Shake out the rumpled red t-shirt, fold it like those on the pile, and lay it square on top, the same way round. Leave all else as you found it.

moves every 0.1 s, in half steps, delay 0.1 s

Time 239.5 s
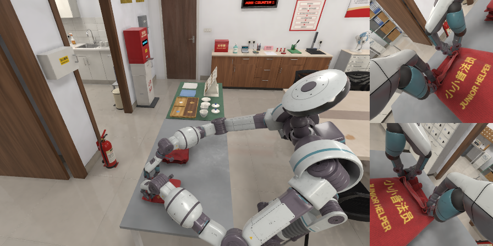C534 R445763467500600496410498456000t522553651i530571654m505568653e565708540 L444762432498600501581502442000t524448652i533430654m507434652e552729345

R494504503499502504500 L496506501503500504500
R492500501499502504500 L496502501503500504500
R492500501499502504500t502519492i499484494m501494497 L494502503503500504500t500481492i497516494m500503499
R490500500497504505500t500504498i499493497m501499499 L493500505505500503500t498495499i497507498m499498501
R489500498497504507500t499490502i500503500m501506501 L493500507505498505500t497509502i498497500m499491502
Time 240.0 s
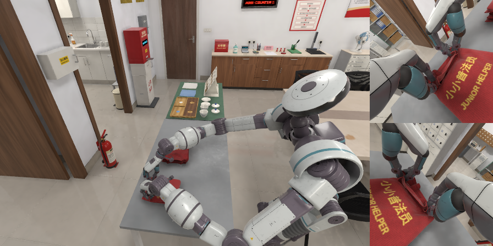C534 R443763468497600495409495458000t522553652i530571654m505568654e566709541 L443762433495600503581506441000t524448652i532430654m507434653e553730344

R489498498497504509500t499492502i499500500m500503501 L491498506505496507500t498507502i499499500m499495502
R489496496498504511500t499488502i500504501m500506501 L491498506505498507500t498511501i499496500m500492501e505504495
R491500497495506509500t500487500i500507500m500507500 L490498504505500507500t499510500i499493500m500493500e505502493
R495500497t500486500i500507500 L494498501503500506500i500493500
Rt500489500
